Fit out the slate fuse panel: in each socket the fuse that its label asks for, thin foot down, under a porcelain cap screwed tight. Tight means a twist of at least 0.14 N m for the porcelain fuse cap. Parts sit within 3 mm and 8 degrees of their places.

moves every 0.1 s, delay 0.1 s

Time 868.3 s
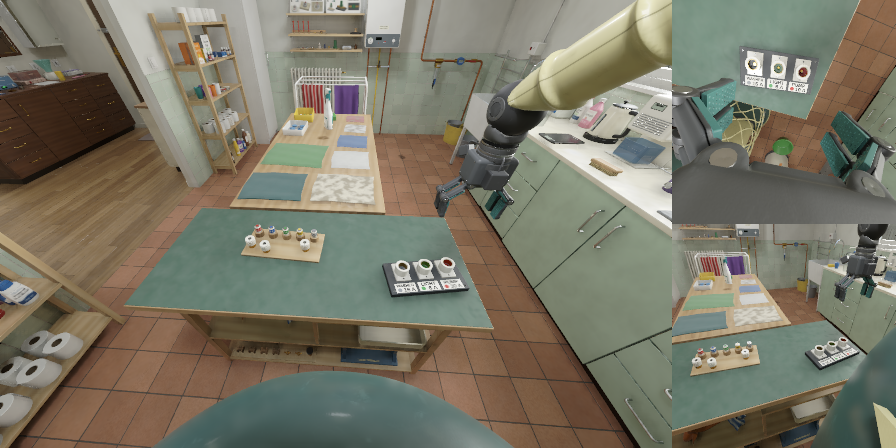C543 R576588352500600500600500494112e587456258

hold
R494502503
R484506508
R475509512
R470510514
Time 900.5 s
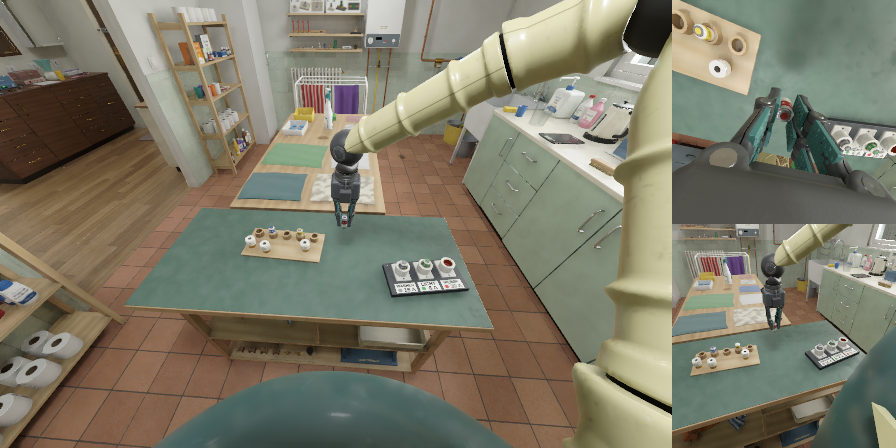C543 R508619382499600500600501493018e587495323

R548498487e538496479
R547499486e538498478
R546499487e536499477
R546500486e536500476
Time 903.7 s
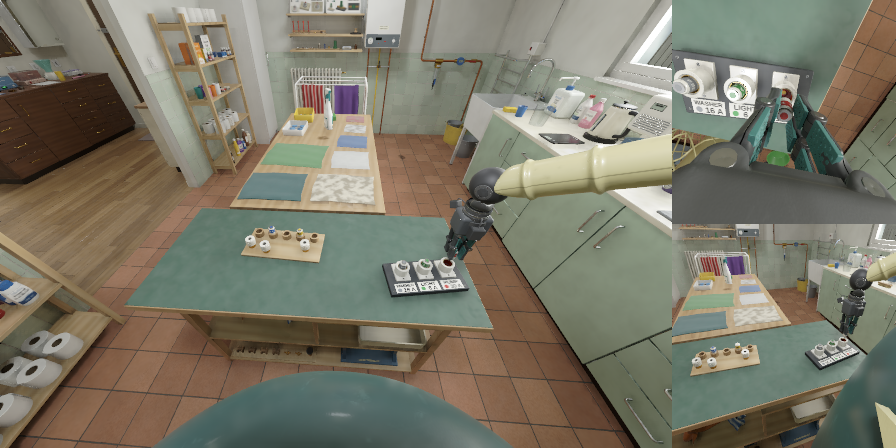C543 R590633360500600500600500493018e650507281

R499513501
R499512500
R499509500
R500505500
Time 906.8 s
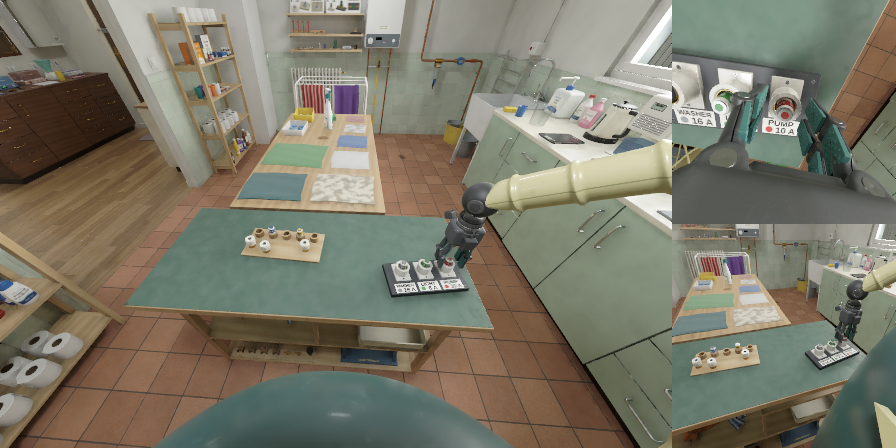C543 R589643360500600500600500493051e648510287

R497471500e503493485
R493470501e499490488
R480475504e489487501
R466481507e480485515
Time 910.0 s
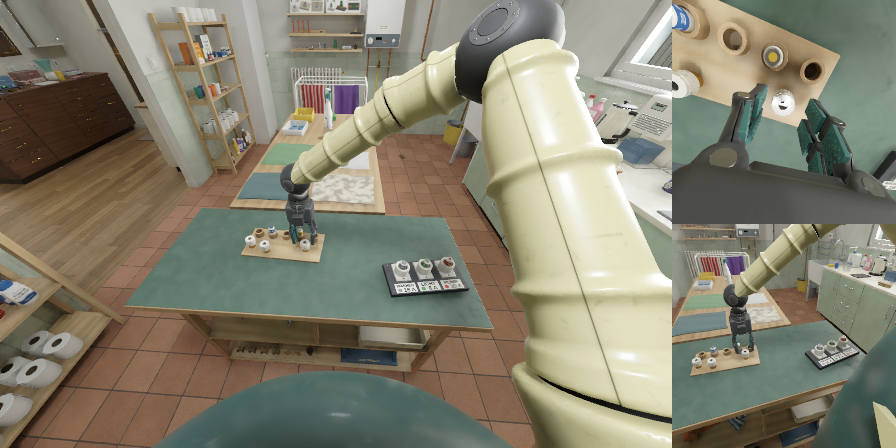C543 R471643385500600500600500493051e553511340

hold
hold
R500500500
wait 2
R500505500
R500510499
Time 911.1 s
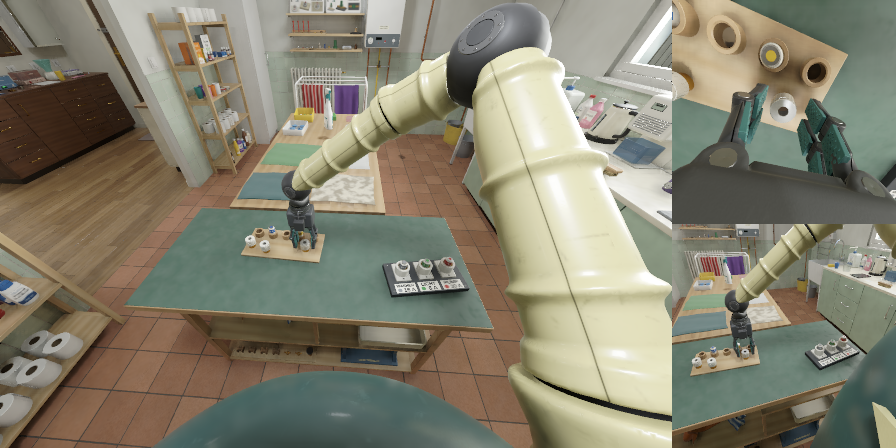C543 R471649384500600500600500493051e552513341

Re501506503
R500502500
hold
hold
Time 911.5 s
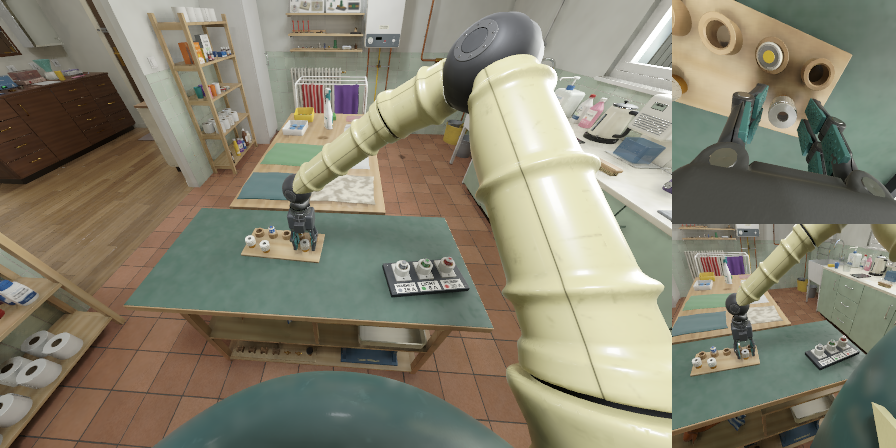C543 R471651385500600500600500493051e551515342

hold
R500500500500500500478
hold
hold
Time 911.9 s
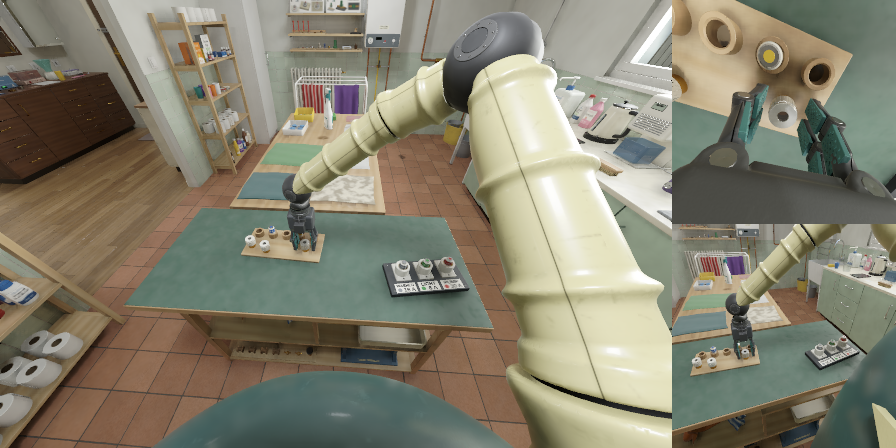C543 R471651385500600500600500493048e551515342

hold
hold
hold
R500490499500500500497
R499479499
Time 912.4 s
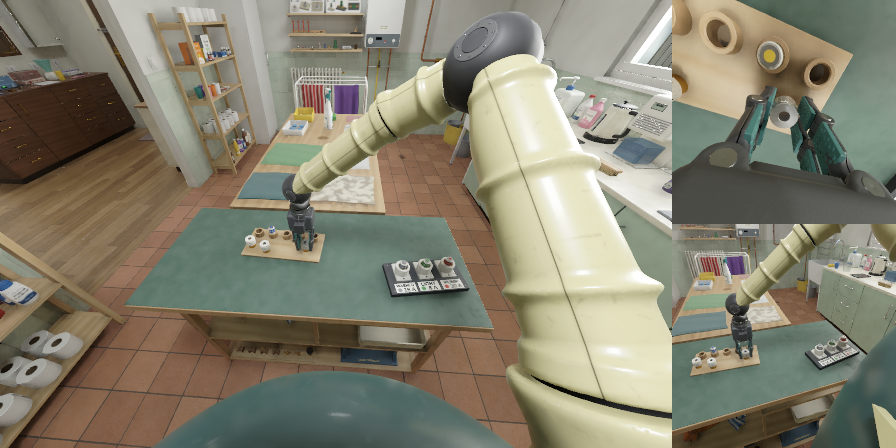C543 R471651384500600500600500493032e551515342

R499472500
R502469500500499500500e512487492
R509469499500493500500e522488492
R516471497500487500500e528489492
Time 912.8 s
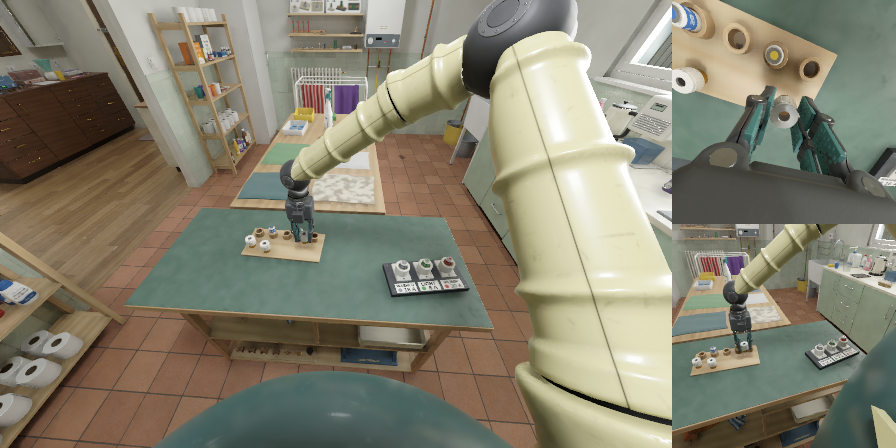C543 R471638384500600500600500496032e555509338

R520475495500483500500
R521481494499482500500
R522487495499482500500
R522490496500482500500
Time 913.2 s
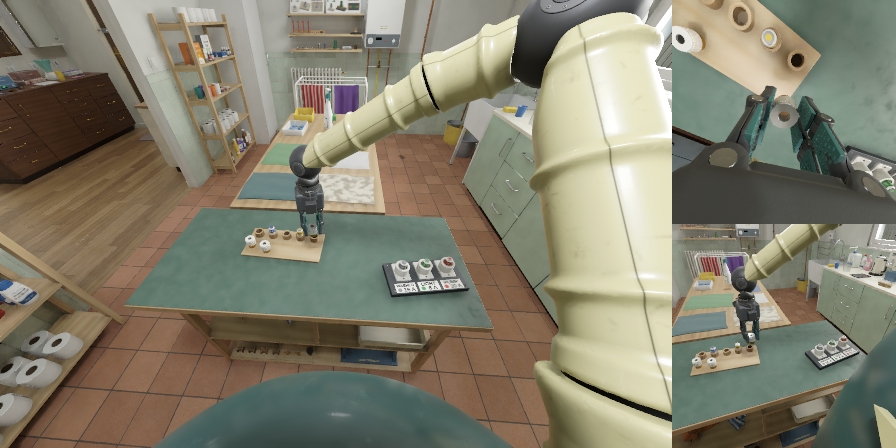C543 R480628382500600500598500521032e568505335

R522491495500482500500e529502496
R522492495500482499500e529504497
R522495495499481499500
R520495496499482500500
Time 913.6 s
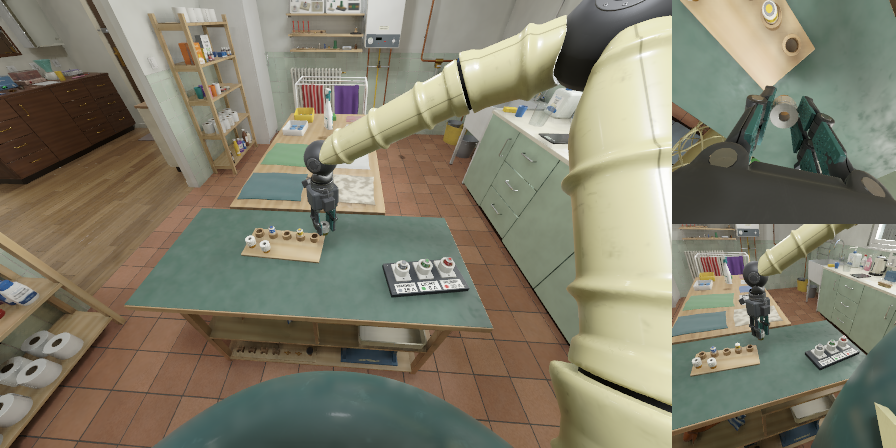C543 R490625380500600500588500548032e581506333

R521495495500482500500
R522494495500482500500
R522495495500482500500e527507494
R522497496500482500500e527508494
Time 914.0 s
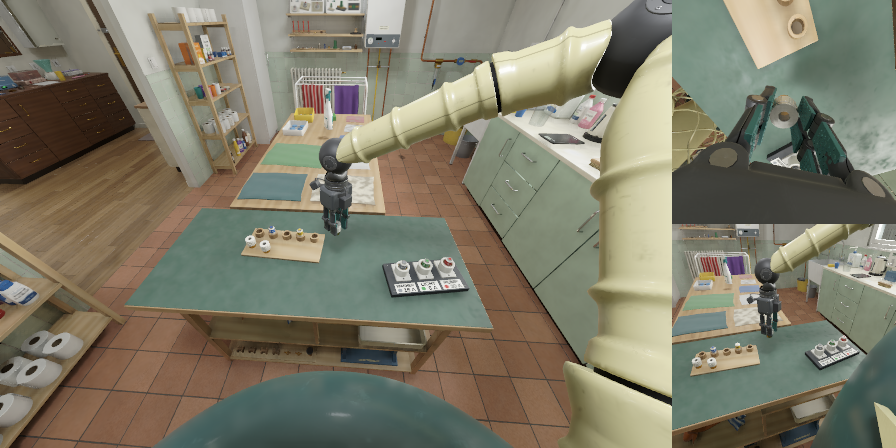C543 R500623378499600500571500570032e592507330

R522498497500482499500e525507493
R522497496500482499500e525507493
R522496495500482500500
R523496495500481500500
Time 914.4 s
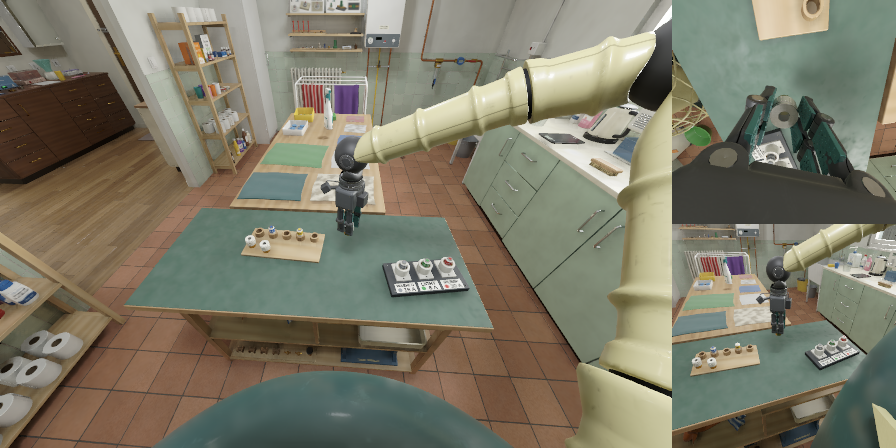C543 R510621376500600500548500587032e604510327

R523497495500482499500
R522497495499482499500
R522498495499482500500e525511491
R522498496500482500500e526512490
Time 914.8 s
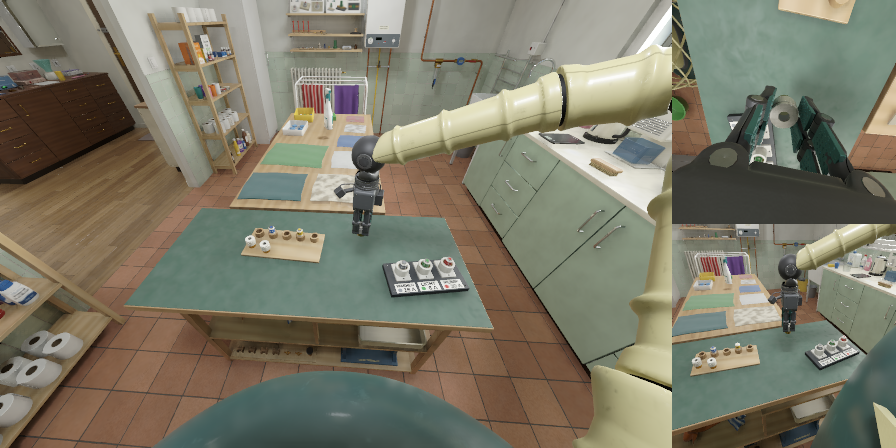C543 R520620374500600500522500598032e615512322

R522498495500482500500
R520498494500482500500
R520498495500482499500
R522498496500482499500
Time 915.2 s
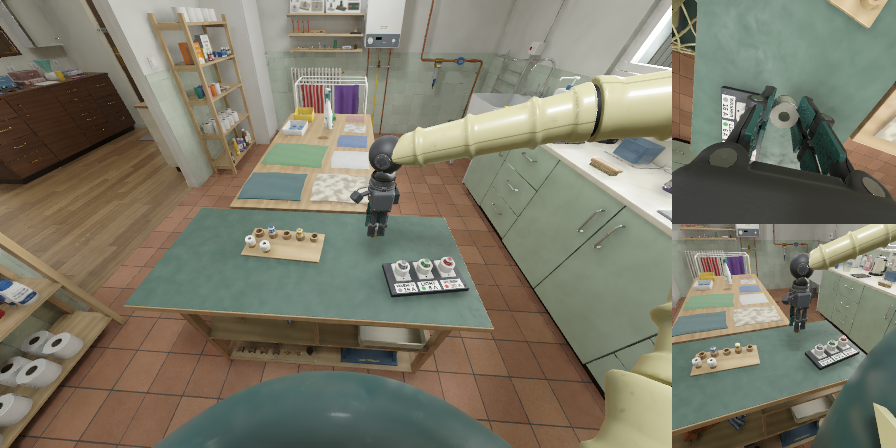C543 R530619372500600500494500600032e626517317

R523498496500482500500e523511487
R523497495500482500500e524512486
R523498495500482500500e521510486
R522499496500482500500e520510486
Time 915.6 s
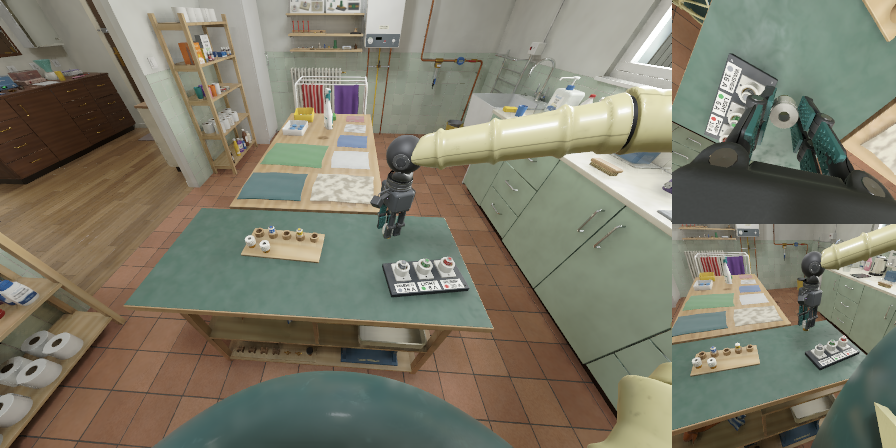C543 R540618370500600501466499594032e636521311

R522500496499481499500e519510487
R523500496499481499500e519510486
R522500496500482500500e518510485
R522500495500482500500e518510484
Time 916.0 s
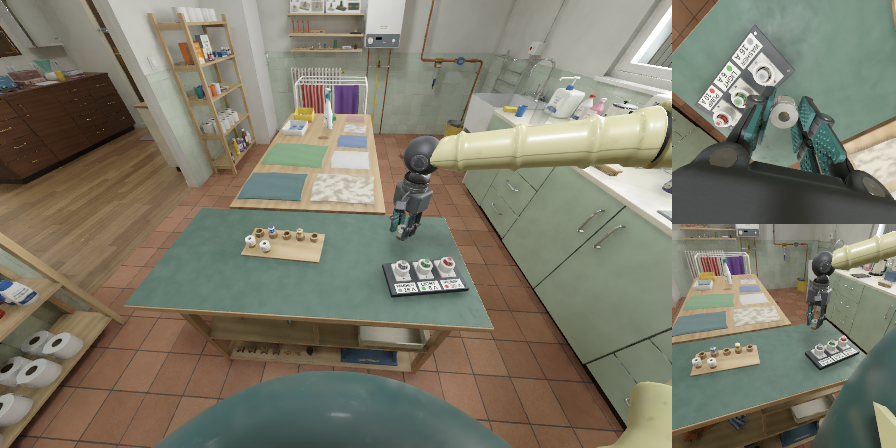C543 R550618368500600500441500580032e645525305

R522500495500482500500e518510484
R522500495500482499500e518511484
R522501495500482499500
R521502494500482500500
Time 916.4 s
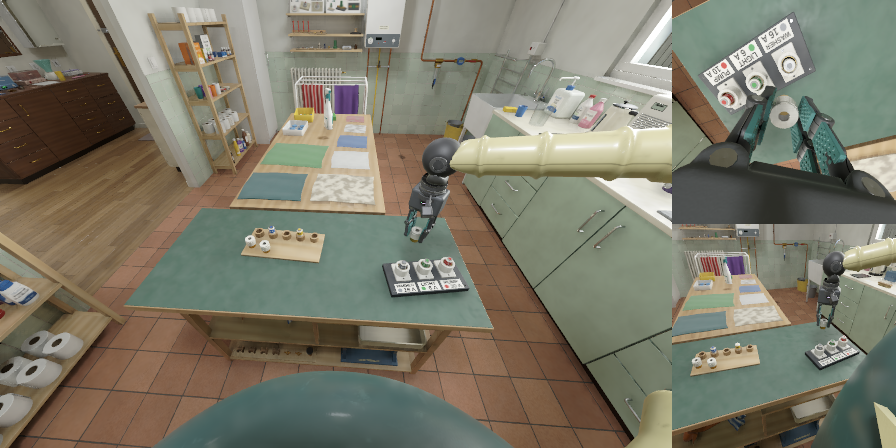C543 R560618366500600500420500561032e653530298

R521501493500482500500
R521501494500482499500
R522501496500482499500
R521502497500482500500
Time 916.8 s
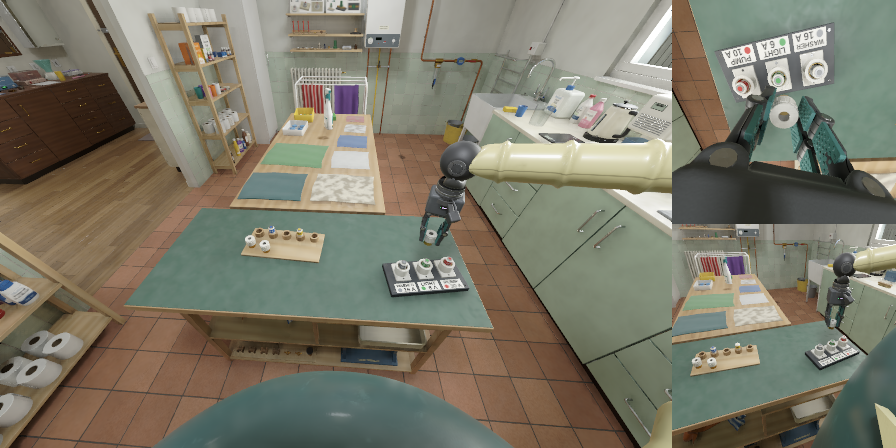C543 R570619364500600500407500536032e660535290

R522502497500482500500e514514484
R522503497500482500500e513516485
R522503496500482500500
R522504495500482499500
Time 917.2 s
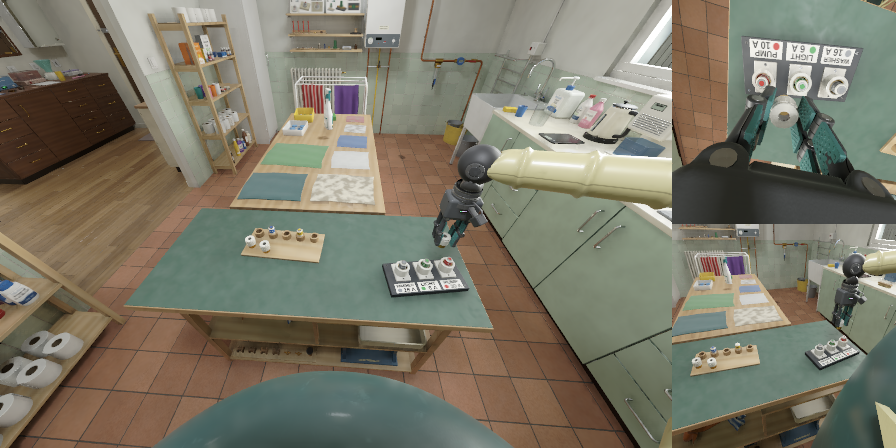C543 R580621362499600500400499508032e666541282

R522506495500482499500
R520510496500483500500
R513516498500489500500
R505520500500496499500
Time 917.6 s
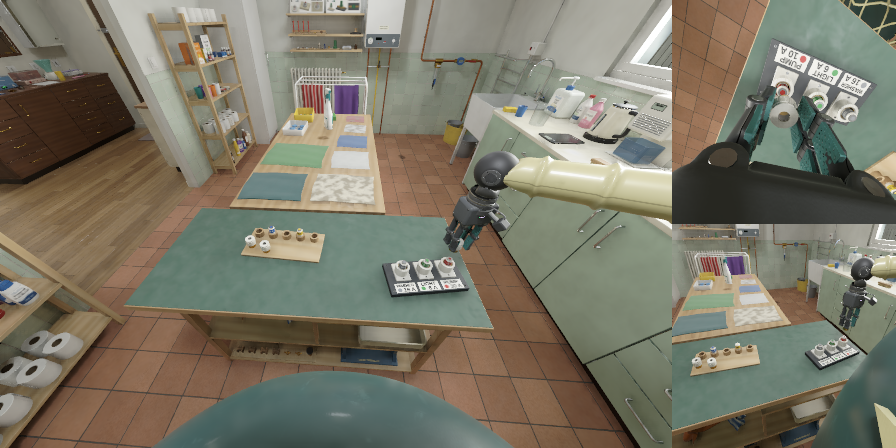C543 R589624361499600500402499482032e671546275

R500513501500499499500
R499503500
R499499499500500500500
hold
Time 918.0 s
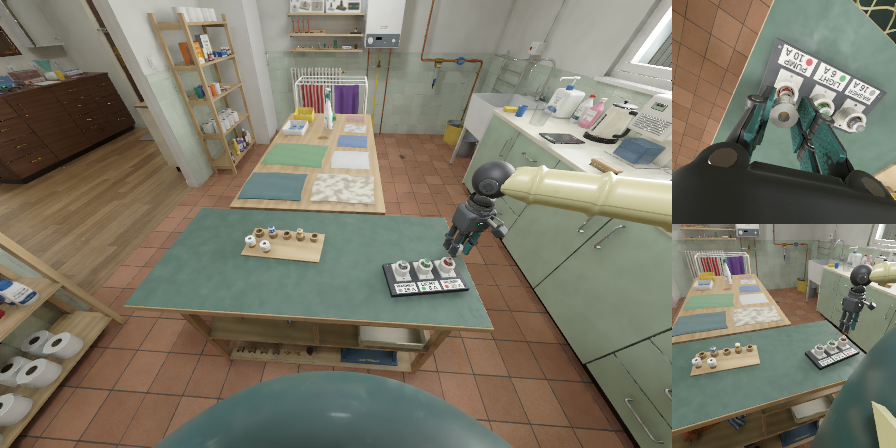C543 R590629361500600500402500480032e671548275

hold
hold
hold
hold
